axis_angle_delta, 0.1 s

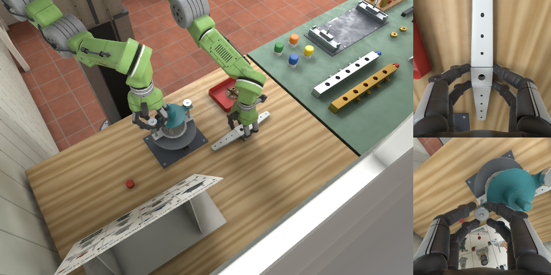R 515 -67 178, 0 0 -100, 49 87 0, 15, tips 19 -17 146, 18 14 146, -18 16 146, -18 -12 145. L 624 214 16, 0 0 -100, 100 0 0, 37, tips 18 25 148, 18 -27 147, -18 -27 147, -18 26 147. Base. Camera 1019 -218 901, -43 30 -85, 58 82 0

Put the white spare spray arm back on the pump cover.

right position: -0.1 0.0 1.6; gripper: 3.0; thumb: 0.0 -0.3 0.1; index: 0.0 1.1 0.1; middle: 0.0 0.6 0.1; ring: 0.0 -1.4 0.2
left position: -0.1 0.0 1.5; gripper: 1.6; thumb: 0.0 -1.5 -0.6; index: 0.0 2.2 -0.8; middle: 0.0 2.2 -0.8; ring: 0.0 -2.1 -0.8
base: 0.0 0.0 0.0
